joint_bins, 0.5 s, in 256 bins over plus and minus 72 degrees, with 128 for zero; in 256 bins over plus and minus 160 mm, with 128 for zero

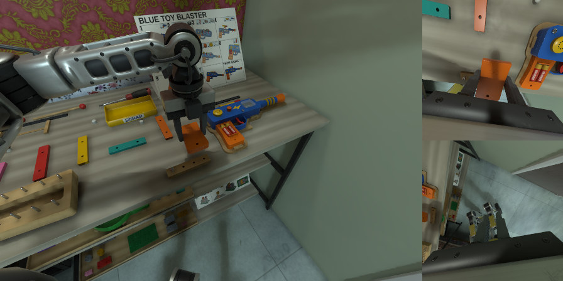R joints -6 132 34 112 -43 94 -126, 322 -269 287, 0 0 -100, -26 -97 0, 15. L joints 87 37 -82 103 -90 97 -79, 435 136 78, 0 0 -100, 58 -82 0, 51. Torso joints 307. Base. Head 12 45. Camera 120 17 383, 69 15 -71, 21 -98 0

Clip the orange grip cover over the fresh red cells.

128 128 128 128 128 128 128 36 129 94 125 82 123 125 116 103 128 128 128 128 128 128
